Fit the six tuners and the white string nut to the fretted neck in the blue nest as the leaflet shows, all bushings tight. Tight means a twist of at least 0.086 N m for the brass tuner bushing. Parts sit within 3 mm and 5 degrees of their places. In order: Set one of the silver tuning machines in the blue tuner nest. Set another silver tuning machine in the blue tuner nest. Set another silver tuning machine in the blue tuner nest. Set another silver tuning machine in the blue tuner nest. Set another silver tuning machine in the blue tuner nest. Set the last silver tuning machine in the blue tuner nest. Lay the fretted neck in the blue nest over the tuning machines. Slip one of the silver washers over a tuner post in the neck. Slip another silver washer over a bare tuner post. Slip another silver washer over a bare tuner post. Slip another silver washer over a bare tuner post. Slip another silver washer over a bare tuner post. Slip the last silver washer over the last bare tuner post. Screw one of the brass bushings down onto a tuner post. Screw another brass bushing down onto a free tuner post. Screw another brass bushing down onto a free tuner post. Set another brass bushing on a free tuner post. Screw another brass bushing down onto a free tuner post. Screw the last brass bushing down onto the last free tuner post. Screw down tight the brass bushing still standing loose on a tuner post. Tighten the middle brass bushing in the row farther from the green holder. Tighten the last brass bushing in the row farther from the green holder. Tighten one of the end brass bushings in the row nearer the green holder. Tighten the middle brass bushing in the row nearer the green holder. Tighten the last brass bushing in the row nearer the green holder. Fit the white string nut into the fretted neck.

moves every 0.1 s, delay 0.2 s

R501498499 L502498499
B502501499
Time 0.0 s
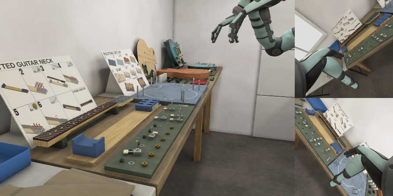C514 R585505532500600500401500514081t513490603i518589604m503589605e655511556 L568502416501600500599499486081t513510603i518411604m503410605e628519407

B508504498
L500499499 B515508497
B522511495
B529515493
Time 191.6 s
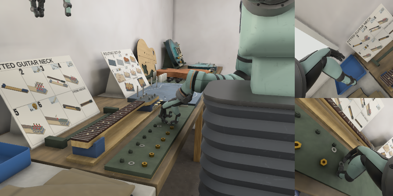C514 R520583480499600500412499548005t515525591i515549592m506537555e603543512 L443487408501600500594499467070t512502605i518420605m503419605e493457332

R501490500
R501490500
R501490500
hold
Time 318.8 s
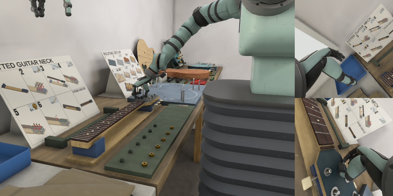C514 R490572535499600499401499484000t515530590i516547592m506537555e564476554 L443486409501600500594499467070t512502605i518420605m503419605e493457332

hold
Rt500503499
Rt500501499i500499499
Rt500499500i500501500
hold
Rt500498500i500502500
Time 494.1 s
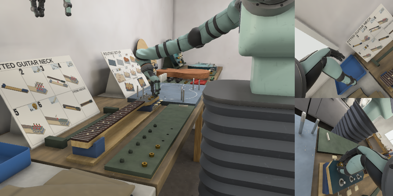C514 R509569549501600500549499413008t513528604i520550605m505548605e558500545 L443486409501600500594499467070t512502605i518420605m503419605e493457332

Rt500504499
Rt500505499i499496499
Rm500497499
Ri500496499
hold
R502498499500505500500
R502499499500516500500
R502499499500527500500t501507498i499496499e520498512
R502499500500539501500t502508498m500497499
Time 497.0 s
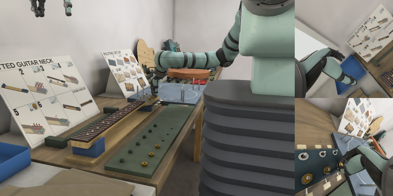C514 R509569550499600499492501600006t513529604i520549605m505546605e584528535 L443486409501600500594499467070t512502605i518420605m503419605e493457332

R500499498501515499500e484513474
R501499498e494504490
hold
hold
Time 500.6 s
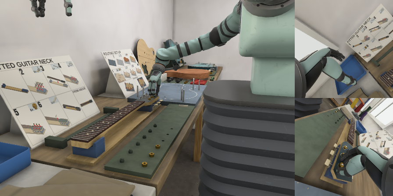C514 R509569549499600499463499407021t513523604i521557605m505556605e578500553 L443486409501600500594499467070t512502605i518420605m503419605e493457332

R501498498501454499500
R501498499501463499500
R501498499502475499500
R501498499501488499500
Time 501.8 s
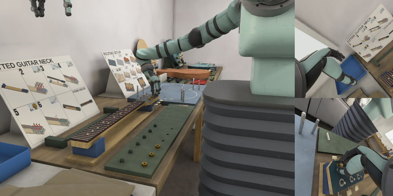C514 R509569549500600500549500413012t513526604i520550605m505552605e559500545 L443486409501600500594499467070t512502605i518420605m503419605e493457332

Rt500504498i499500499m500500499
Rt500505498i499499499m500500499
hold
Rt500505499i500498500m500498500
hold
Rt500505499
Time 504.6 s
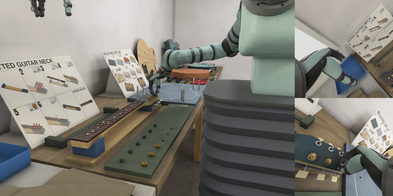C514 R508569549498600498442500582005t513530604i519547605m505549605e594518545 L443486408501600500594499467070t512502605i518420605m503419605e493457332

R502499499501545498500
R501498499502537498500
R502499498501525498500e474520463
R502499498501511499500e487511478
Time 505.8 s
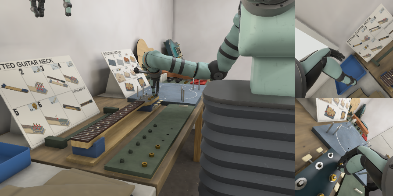C514 R509569550499600501526500597007t514529604i520548606m505550605e577535522 L443486408501600500594499467070t512502605i518420605m503419605e493457332

Rt500497500i500503500m500503500
Rt500495500i500507500m500505500
Rt499496500i500508499
Rt499497500i500505500m501502500
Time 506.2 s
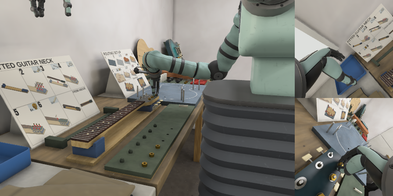C514 R509569549499600501525500597013t514527604i519551606m505553605e577535522 L443486408501600500594499467070t512502605i518420605m503419605e493457332

Ri500501500
R501498500500495500500
R501498500500483500500t500499500
R501499501500471500500
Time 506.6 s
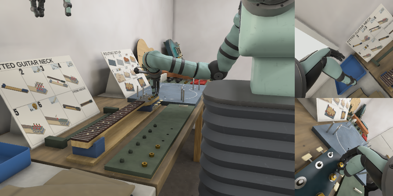C514 R509569549499600500524500597020t513523604i519557605m505556605e578535523 L443486408501600500594499467070t512502605i518420605m503419605e493457332

R501499501500459500500
R501498500499452500500
R502498500499450500500e533458542
R502499500499449501500
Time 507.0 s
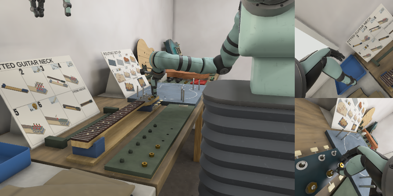C514 R508569549500600501475499597021t513523604i519556605m506556605e591524540 L443486408501600500594499467070t512502605i518420605m503419605e493457332

R501498499499449500500
R501498499499449500500i501500500
R501499499498449500500
R501499499498451501500
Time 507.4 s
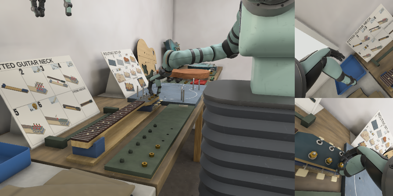C514 R508569549501600501414500551021t513523604i519556605m506556605e600506553 L443486409501600500594499467070t512502605i518420605m503419605e493457332

R501499501498457501500e486462514
R501499503499461500500e484476508
R501499503500458500500m500501500e487502499
R500498501500453501500e485519494
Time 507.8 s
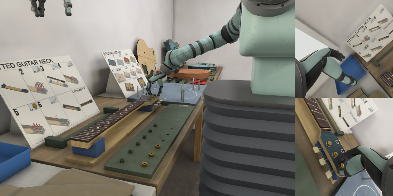C514 R509569549501600500401501483021t513523604i520556605m506556605e596492558 L443486409501600500594499467070t512502605i518420605m503419605e493458332

R500498499499450501500
R500498498499449500500
R500498498499449500500
R500498498500450500500
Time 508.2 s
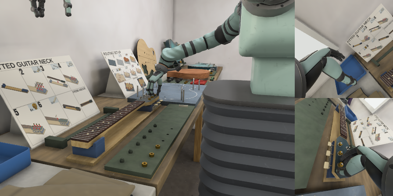C514 R509569549500600500437500423021t513523604i520556605m506556605e586499555 L443486409501600500594499467070t512502605i518420605m503419605e493458332

R500498498500449500500
R500498498501450499500t499500500
R500498498501457499500
R500498499501467499500
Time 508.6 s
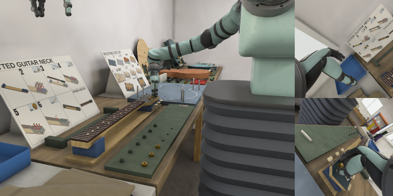C514 R509569549499600499509499400021t513523604i520556605m506556605e567502549 L443486409501600500594499467070t512502605i518420605m503419605e493457332

R501498499501480499500
hold
R501498500500498500500
R501498500t500501500i500498500m500499500
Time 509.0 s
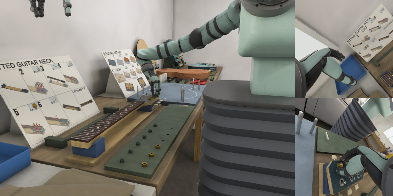C514 R509569549500600500548500412021t513523604i520556605m506556605e559501545 L443486408501600500594499467070t512502605i518420605m503419605e493457332

Rt500504500i500495500m500495500
Ri500495500
Rt500504500i500494500m500495500
Rt500504500i500495500m500495500
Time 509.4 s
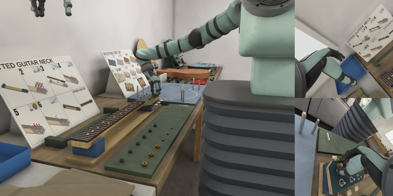C514 R509569549500600500549499413015t513525604i520552605m506553605e559501545 L443486409501600500594499467070t512502605i518420605m503419605e493457332

Rt500504500
Rt500502500i499498500m500499500
Rt500504499i499497499m500499499
Rt501508497i498495498m499497498
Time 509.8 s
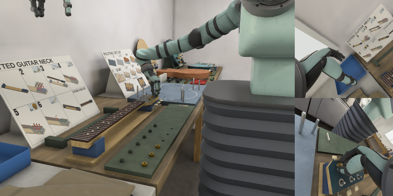C514 R509569549500600500549500413008t513528604i520549606m505549605e559501545 L443486409501600500594499467070t512502605i518420605m503419605e493457332

Rt501511496i499493497m499496498
hold
Rt501511496i499493497m500495498
Ri498493498
hold
R501498499500506500500t501511496
R501498499500517500500t502512496
R501498498500529500500e521498511
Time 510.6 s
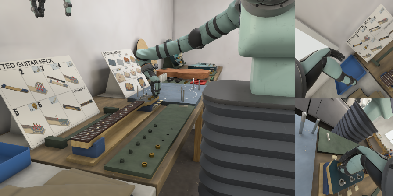C514 R509569549500600500548499412006t512529604i520548605m505548604e560501545 L443486409501600500594499467070t512502605i518420605m503419605e493457332

R501498499500540500500
R502499499500548501500m500496498
R502498499500550501500
R501498498499550501500
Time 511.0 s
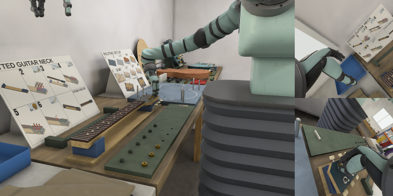C514 R509569549501600500499500400003t512531603i520546605m505547604e574501552 L443486409501600500594499467070t512502605i518420605m503419605e493457332

R501498498499550501500t502510497i499494498
R501498499500550501500e535484510
R501499499500549500500
R501499499500547501500
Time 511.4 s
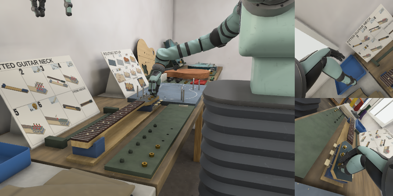C514 R509569549501600500430501429001t512532603i520545605m505546604e592497557 L443486409501600500594499467070t512502605i518420605m503419605e493457332

R501498497500542501500t501507498e512491503
R499498496499537501500t501505498i499496498m500497499e516518494
R499499497499540501500i499498499e517535487
R500498499500547501500t503505499i499500500m500498500e510541483
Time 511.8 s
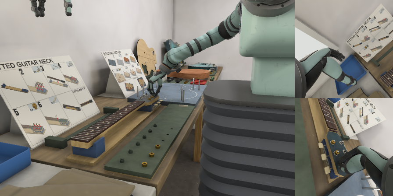C514 R509569549501600500401501489000t512534603i520543604m505546604e599494557 L443486409501600500594499467070t512502605i518420605m503419605e493458332

R500498499501551501500t503505499m500499500e499542481
R500498499502551500500e488542478
R499498499502551500500t502503499i500499500e479542474
R499499500501551500500t501501500i500499500
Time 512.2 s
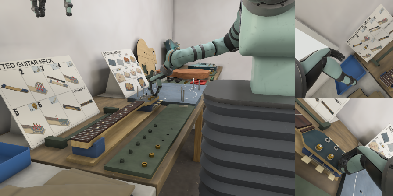C514 R509569549499600498418501557000t512534603i519544605m505546604e599512550 L444486409501600500594499467070t512502605i518420605m503419605e493457332

R500499500501550499500t501500500i501500500m500499500
R500499500501550499500t501500500i500501501
R501499499501545499500i500502501
R501499499501535499500t501500500
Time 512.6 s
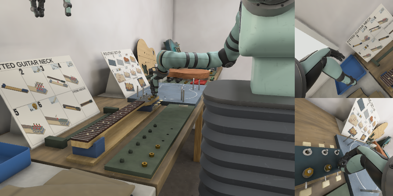C514 R508569550498600499481501598000t512532604i520543605m505546605e586529534 L443486409501600500594499467070t512502605i518420605m503419605e493457332

R501499499501522498500i500502500m500501500
R502499499501509498500i501500500m500499500
Rm500499500
R502499500501500500500t500499500
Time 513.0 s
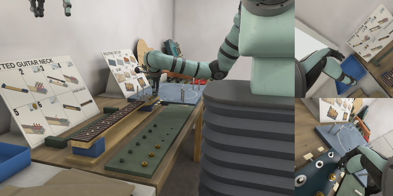C514 R508569549499600499525501597001t513532604i520544605m505547605e577536521 L443487408501600500594499467070t512502605i518420605m503419605e493457332

hold
Ri500504500m500501499
hold
R501499500m500501500
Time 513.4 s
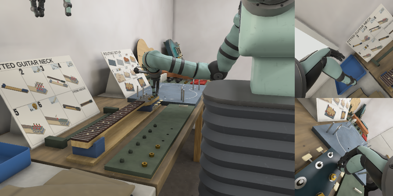C514 R509569549499600501526500597001t513531604i520543605m505546605e577536521 L443486408501600500594499467070t512502605i518420605m503419605e493457332

R501499501t500502500i499501500m500499500
Rt500504499
Ri499496500m500497499
Rt500505499m500497499
hold
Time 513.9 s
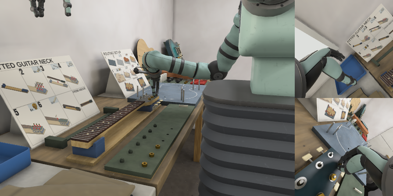C514 R509569549499600501525500597002t513532604i520546605m505547605e577535521 L443486408501600500594499467070t512502605i518420605m503419605e493457332

Rt500503499i500498499m500498499
Rt500501500i500500499m500500499
Rt500499500i500501500m500501500
Rt500499500i500502500m500502500
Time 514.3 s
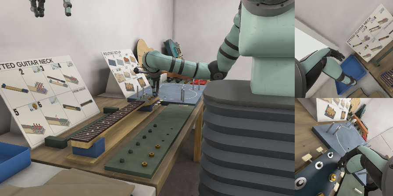C514 R509569550499600501526500597002t512531604i520545605m505546605e577535521 L443486408501600500594499467070t512502605i518420605m503419605e493457332

Rt500498499i500503500m500503500
Rt500497499i500504500m500504500
Rt500493500i501510500m500508500
Ri501512501m500510501
Ri500511501
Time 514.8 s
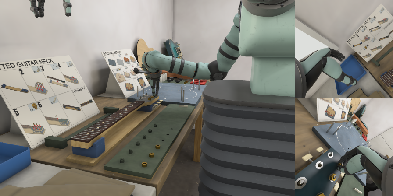C514 R509569549499600501525500597007t512529604i520547605m505549605e577535521 L443486408501600500594499467070t512502605i518420605m503419605e493457332

Ri500504500m500503500
R501499500500497500500i500499500m500499500
R501499500500487500500t500499500
R501498500500475500500
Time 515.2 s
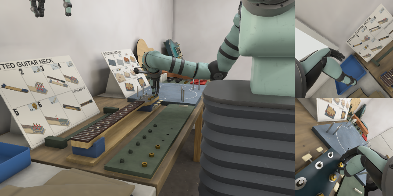C514 R509569550500600501524500597022t512523604i520558605m505557605e577535522 L443486408501600500594499467070t512502605i518420605m503419605e493457332

R501498500500462501500
R502499501499453501500
R502498501499450500500
R501498500499450500500
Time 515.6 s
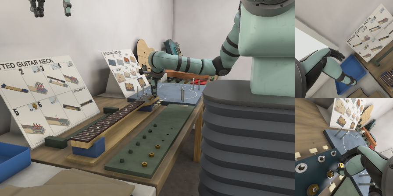C514 R508569550499600501480499598021t512523604i520556605m505556605e590526538 L443486408501600500594499467070t512502605i518420605m503419605e493457332

R501498499499450500500e525458531
R501498499499449500500e518457527
R501499499498449501500e509458522
R501499499498450501500
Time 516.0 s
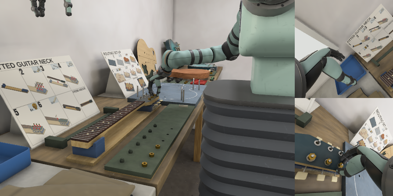C514 R508569549501600501417500557021t512523604i520556605m505556605e600508552 L443486409501600500594499467070t512502605i518420605m503419605e493458332

R501499500499455501500
R501499502499460501500i500501500m501501500
R500499503500459500500
R500499501500454500500
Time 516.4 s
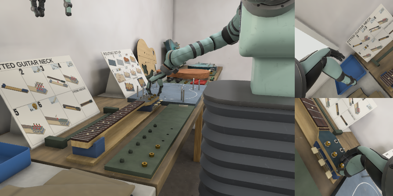C514 R509569549500600500401500488020t512523604i520556605m505556605e597493558 L443486409501600500594499467070t512502605i518420605m503419605e493458332

R500498499499451500500
R500498498499449501500
R499498498499449500500
R499498498500450500500
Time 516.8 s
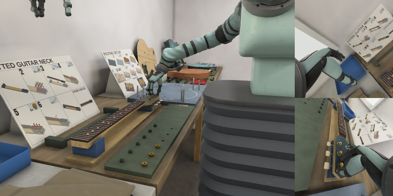C514 R509569549500600500432500426021t512523604i520557605m506556605e588499555 L443486409501600500594499467070t512502605i518420605m503419605e493458332

R500498498500449500500i500499500
R500498499500449499500
R500498499501454499500
R500498499501464500500
